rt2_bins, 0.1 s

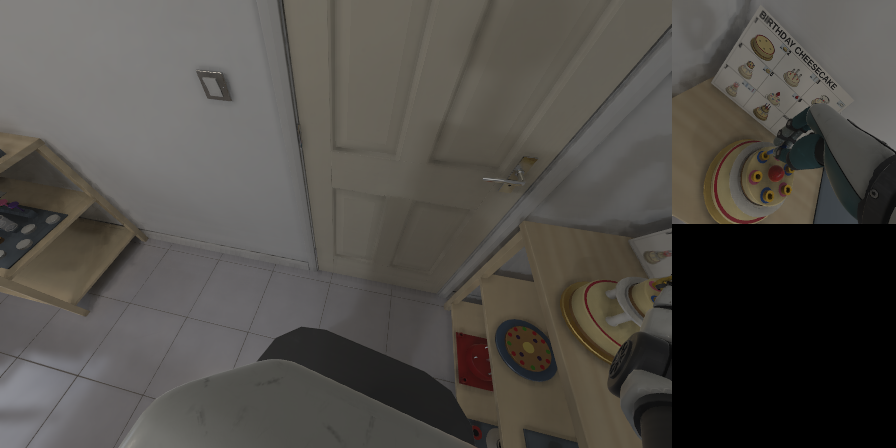R 539 -593 253, 3 0 -100, 30 -95 1, 0, tips 16 39 125, 23 54 126, 6 54 126, -10 41 64, -21 39 59. Base. Camera 61 21 695, 55 22 -80, 37 -93 0

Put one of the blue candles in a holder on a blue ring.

0 128 128 127 128 128 128 255 128 128 128 128 128 128 128 128 128 128 128 128 128 128 128 128 128 128
